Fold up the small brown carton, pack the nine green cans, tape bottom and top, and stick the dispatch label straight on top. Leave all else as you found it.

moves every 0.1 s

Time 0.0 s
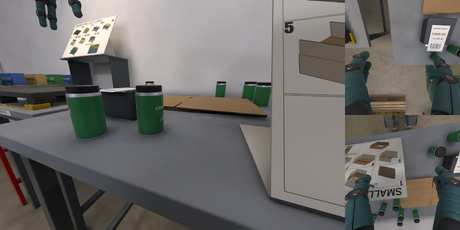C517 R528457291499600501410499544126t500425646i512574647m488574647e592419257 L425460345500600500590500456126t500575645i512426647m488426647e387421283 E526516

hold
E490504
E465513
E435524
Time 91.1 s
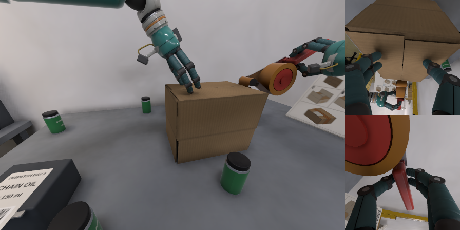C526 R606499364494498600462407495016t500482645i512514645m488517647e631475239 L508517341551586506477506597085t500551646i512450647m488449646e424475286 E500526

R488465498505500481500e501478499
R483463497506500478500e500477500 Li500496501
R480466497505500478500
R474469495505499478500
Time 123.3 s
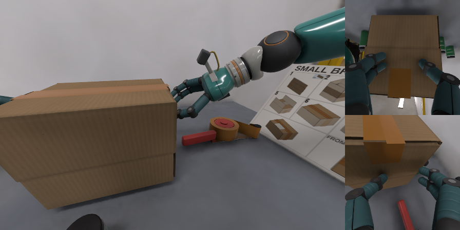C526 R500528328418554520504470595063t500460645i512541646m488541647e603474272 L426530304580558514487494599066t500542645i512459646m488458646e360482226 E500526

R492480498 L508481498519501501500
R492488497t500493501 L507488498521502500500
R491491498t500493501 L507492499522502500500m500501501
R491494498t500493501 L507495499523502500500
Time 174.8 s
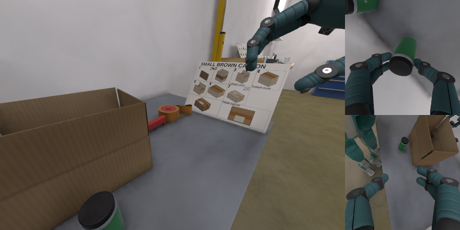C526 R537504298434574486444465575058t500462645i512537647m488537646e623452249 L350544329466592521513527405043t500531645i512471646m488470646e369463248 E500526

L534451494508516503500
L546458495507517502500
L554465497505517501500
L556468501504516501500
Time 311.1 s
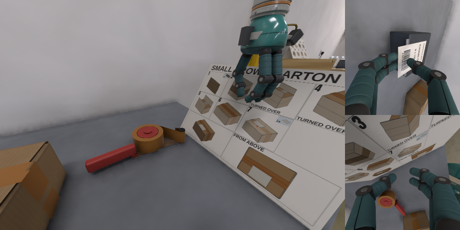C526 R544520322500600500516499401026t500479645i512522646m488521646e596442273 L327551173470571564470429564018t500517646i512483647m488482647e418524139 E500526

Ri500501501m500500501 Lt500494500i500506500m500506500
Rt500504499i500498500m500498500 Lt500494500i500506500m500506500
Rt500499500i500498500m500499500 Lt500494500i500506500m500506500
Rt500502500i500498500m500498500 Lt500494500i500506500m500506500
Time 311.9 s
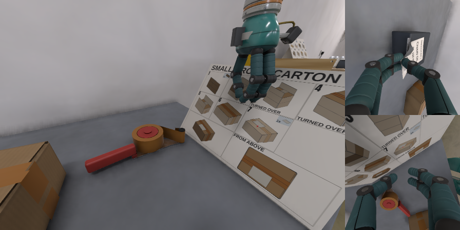C526 R540520320505600496500496400021t500481645i512519646m488518646e591441275 L329548169470571564470429564000t500505644i512494646m488494645e420522137 E500526

R474498487495529490500 L511476477t500486492i500511494m500509495e507489490
R473499486495530489500e463494511 L510474477t500489494i500510495m500508497e506487488
R473498486495530490500e463495509 L509472479i500508497
R473498486495530490500e465499508 L508471482
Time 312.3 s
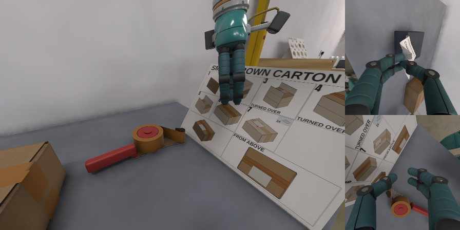C526 R528519314515598484456492410020t500481645i512518646m488518646e576439279 L333537160470571564470429564000t500503643i512496645m488495645e422516132 E500526

R474500486495530490500e467503508 L508469484
R473499487495530490500e469502506 L508468485
R479500489496523492500e476503504 L506475488
R490500494498511496500
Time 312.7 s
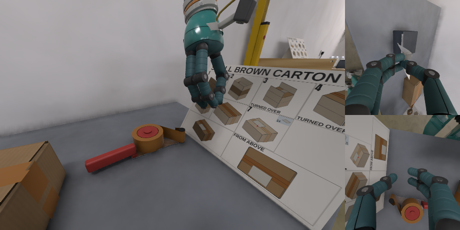C526 R517519308519593470423495436020t500481645i512518646m488518646e563440283 L336523153470571564470430564000t500503643i512496645m488496645e423509128 E500526

R498498499 L500498499
hold
hold
R488499494498512496500t500504500i500496500m500495500 L504485507501508500500
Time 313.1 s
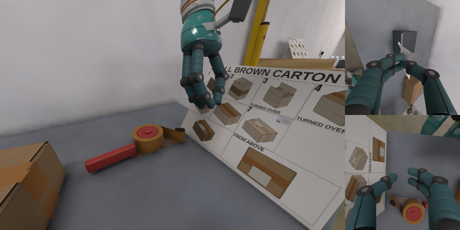C526 R517519307519593469421495438020t500481645i512518646m488518646e562440282 L336523153470571564470429564000t500503643i512496645m488496645e423509127 E500526

R476499488496525492500 L508471515502516501500
R471500485495530490500t500504500i500496500e475505502 L513474524502519500500
R472499485495530490500t500504500i500496500m500495500e476503500 L518484532502518500500t500487493i500510494m500510495
R472498485495530490500t500504500i500496500m500495500e480505500 L520492537502516500500t500489495i500509496m500508497
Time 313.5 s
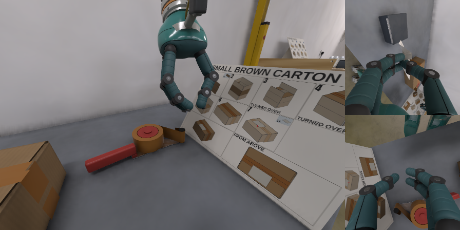C526 R507518302516589457405503470012t500485645i512515646m488514646e552442283 L342513161485569570485428568000t500503643i512497645m488496645e418504126 E500526

R472498484495530490500t500504500i500496500m500495500e488513503 L521497538502515500500t500488494i500509495m500509496
R471500483495530491500t500504500i500496500m500495500e495519505 L521499538502514500500t500489495i500508496
R471500484495530491500t500504500i500496500m500495500e498518504 L521501538502514499500t500487493i500511495m500510495
R471499484495530490500t500504500i500496500m500495500e499518504 L521502537502513499500t500489494i500509495m500509496
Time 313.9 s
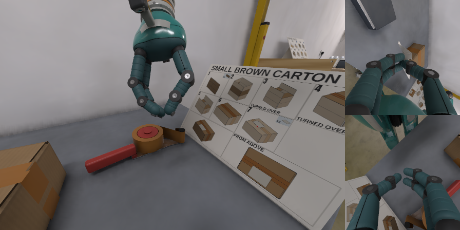C526 R492517294504583444404518520001t500490645i512509646m488507647e548449284 L352513180503567574502426567000t500503644i512496645m488496645e416509129 E500526

R471500483495530490500t500504500i500495500m500497500e502520505 L520502538502513499500
R471499483495530490500t500499500i500499500m500499500e505520504 L520503538501513500500
R472498484495530490500t500505498i500496498m500495498e505516503 L521503538501513500500
R472499483495530490500t500513494i500490496m500489495e505513502 L521503538501513499500
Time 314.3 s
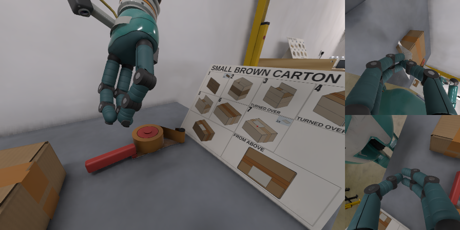C526 R479517286490579439425535557000t500493645i512506646m488504647e549457286 L362514196518566573515425565000t500503644i512496645m488496645e413512132 E500526

R472499483495531491500t500520489i500485493m500483492e505507501 L520503538501513499500e489498503
R472499483495531491500i500487494m500486493e505506501 L520503537501513500500e488495502
R473499483495530490500t500510495i500493497m500491496e503501501 L521503537501514500500t500488494i500511495m500510496
R473499484495530490500t500503498i500499499m500497498e501495500 L521503538501514500500t500489494i500510495m500509496
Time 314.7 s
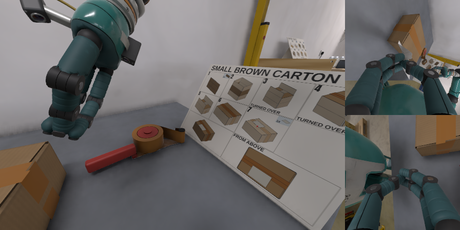C526 R468517280475577441458547578000t500497643i512502645m488501646e550459287 L370515211531566569526425561000t500503644i512496645m488496645e406513135 E500526

R473498484495531490500t500498501i500502501m500501500e501496500 L521503538501514499500
R474498484495531490500i500502501m500501500 L522503537501515499500
R475499484495530490500 L523503537501516500500
R474498484495530490500 L523503537501517500500
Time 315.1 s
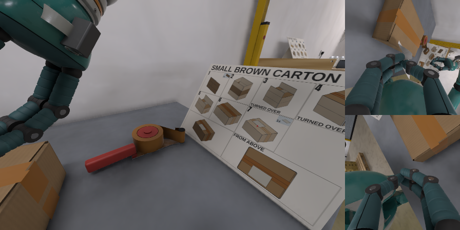C526 R454515272460578451509556582000t500495644i512504646m488503646e549454286 L382516229548565559540424551000t500503644i512496645m488496645e396515144 E500526

R474499484495530491500 L523503537501517500500
R475499485495531490500 L524503536501517500500
R475499485495531490500e478472488 L525504536500518500500
R475499484495530490500i500499500 L525505535500518500500
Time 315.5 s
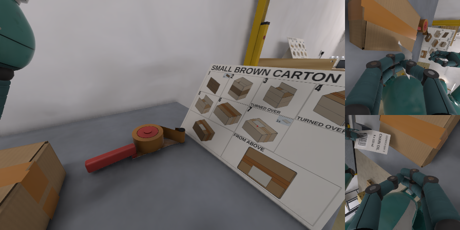C526 R443515266452581465552558563000t500495644i512504646m488503646e541443282 L393518245562564545552423538000t500503644i512496645m488496645e383517159 E500526

R475499485495529491500 L525505534501517500500t500488494i500511495m500510495
R479499488496525492500 L521504528501515500500t500486492i500512494m500512494
R485499491498519494500 L516502520500511500500t500484491i500514493m500514493
R492499495499511497500 L509501511500505501500t500485491i500513493m500512494
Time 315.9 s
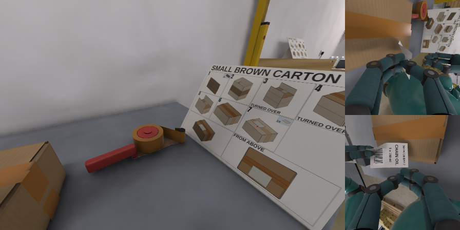C526 R433515260452585478577553536000t500495644i512504646m488503646e528430273 L403520257571564530559423525000t500503644i512497645m488496645e374517174 E500526

Lt500489495i500509496m500509496
R500500500 L500500500500500500500
Rm500499500
Lt500489494i500509495
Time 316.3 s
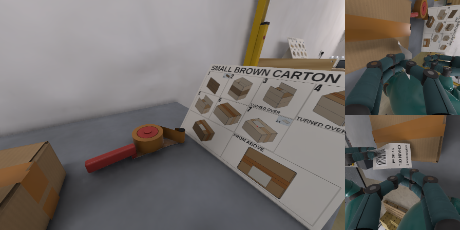C526 R433515260451585479578553533000t500495644i512504646m488503646e527429272 L403520257571565529560424525000t500503644i512497645m488496645e373517175 E500526

Rt500501500m500498500 L500500500
Rm500498499
R499499499
Rt500502500
hold
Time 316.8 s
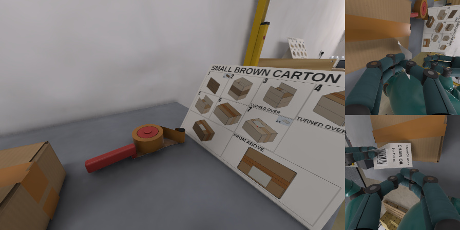C526 R432514260451585479578553533000t500495645i512504646m488503646e526429272 L403520257571564529560424525000t500503644i512497645m488496645e374517175 E500526

hold
Rm500499499
hold
hold
hold
hold
hold
hold
hold
hold
hold
hold
hold
hold
hold
hold
hold
hold
Li500510495m500511495
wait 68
L499500501502502501500
L498500503504505502500
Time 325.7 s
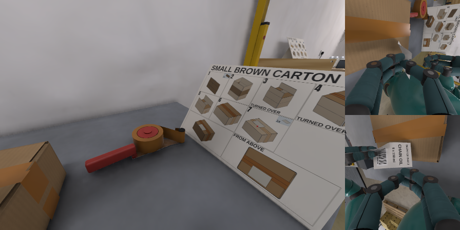C526 R432514260451585479578553533000t500496645i512504646m488504646e526429272 L403520258571565529561424522000t500503644i512497645m488496645e373517175 E500526

L498500504505507503500
L497500505506508504500
L497500505507509504500e493492505
L497501505507510504500e490486502
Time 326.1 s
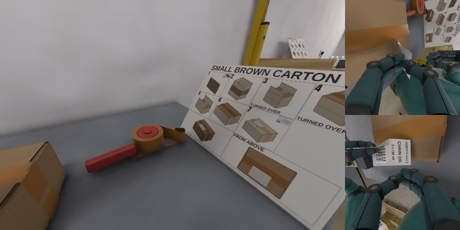C526 R432514260451585479578553533000t500496645i512504646m488504646e526429272 L402520260571566526566425508000t500503644i512497645m488496645e372516179 E500526

L497501505507509505500e493491504
L497501505507509504500e496497507
L497505504505507503500e499501506
L498512502503505502500
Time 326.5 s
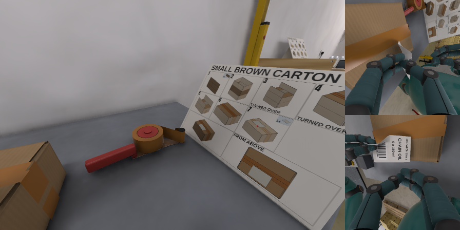C526 R432514260451585479578553533000t500496645i512504646m488504646e526429272 L400522262570568523571430492000t500503644i512497645m488496645e369514181 E500526

L497517500
L494521498501500501500
L492522496
L491521495
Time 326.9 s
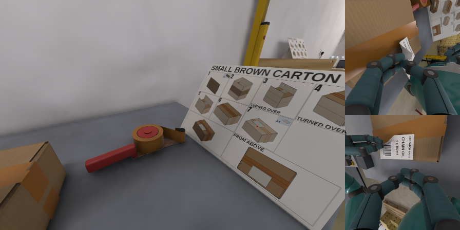C526 R432514260451585479578553533000t500496645i512504646m488504646e526429272 L398531261570568523571430490000t500503644i512497645m488496645e372517179 E500526

L492518496499500500500
L495513498
L498507499
hold
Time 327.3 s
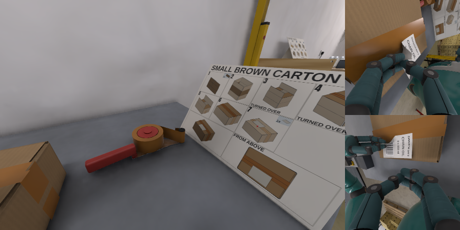C526 R432514260451585479578553533000t500496645i512504646m488504646e526429272 L396535260570568523571430490000t500503644i512497645m488496645e374518177 E500526

hold
hold
hold
hold
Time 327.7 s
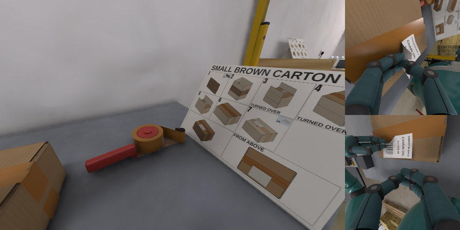C526 R432514260451585479578553533000t500496645i512504646m488504646e526429272 L396535260570568523571430490000t500503644i512497645m488496645e374518177 E500526

L499499501
hold
hold
hold
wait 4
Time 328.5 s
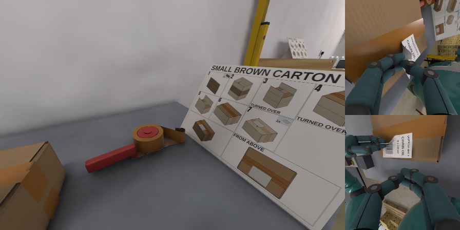C526 R432514260451585479578553533000t500496645i512504646m488504646e526429272 L396535260570568523571430490000t500503644i512497645m488496645e373518178 E500526

hold
hold
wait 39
R488512504
R475525507500499500500
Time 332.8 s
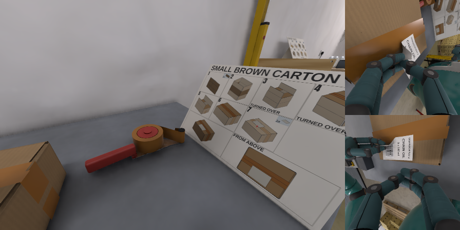C526 R430516261451585479578553533000t500496645i512504646m488504646e524431272 L396535260570568523571430490000t500503644i512497645m488496645e373518178 E500526

R470531508
R471529508
R475528507
R479527505
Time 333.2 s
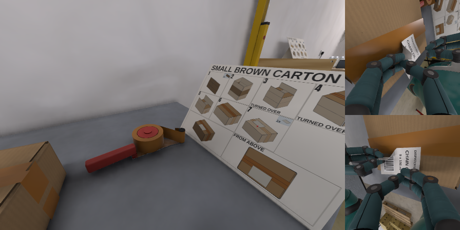C526 R417531264452585478578553534000t500496645i512504646m488504646e513447272 L396535260570568523571430490000t500503644i512497645m488496645e373518178 E500526

R487524502500500500500
R493521499e490515496
R497516499
R500512499
